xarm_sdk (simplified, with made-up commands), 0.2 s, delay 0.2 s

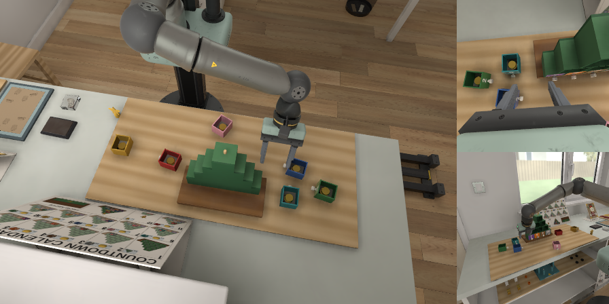R 490 449 96, 47 0 -88, 0 -100 0, 63. Base. Camera 855 366 819, -45 -7 -89, -18 98 2
arm.set_servo_cartesian([490.4, 448.8, 96.0, 179.8, -28.0, 0.2])
arm.set_gripper_position(488)
base.move(0.0, 0.0, 0.0)

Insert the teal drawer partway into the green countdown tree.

arm.set_servo_cartesian([538.6, 507.9, 83.9, 179.8, -28.0, -0.4])
base.move(0.0, 0.2, 0.0)
